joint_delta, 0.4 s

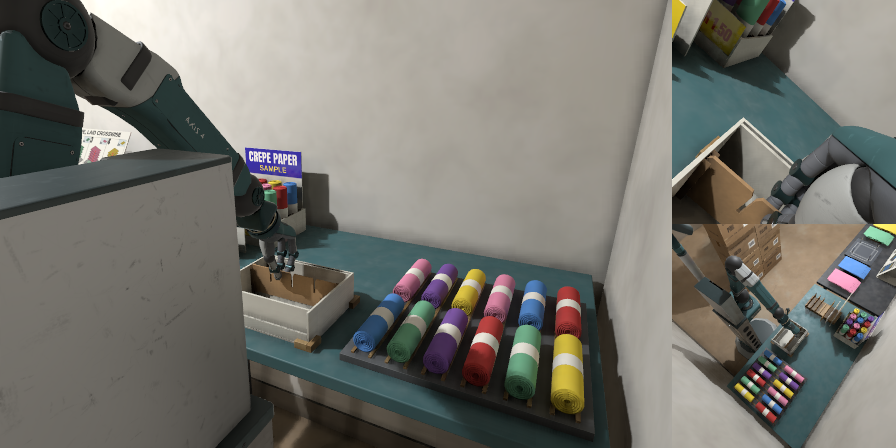R joints 90 9 126 4 2, 80 -494 54, 2 -6 -100, -2 -100 6, 0, tips 15 40 124, 22 52 125, 5 53 125. Torso joints 480. Base. Camera -388 170 432, 43 -84 -32, -89 -45 0

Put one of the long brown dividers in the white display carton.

R501510504486499501t502515494i498489495m500494497 B500500500
